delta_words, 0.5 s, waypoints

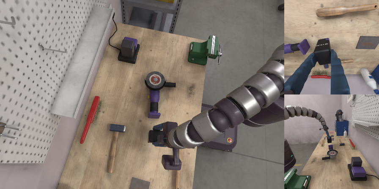R 103 915 94, -25 97 3, -5 2 -100, 58. Camera 1074, 3 94 35, 100 -4 0

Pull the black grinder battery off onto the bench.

R left 1 down 56 near 26 tipnear 1 close 28
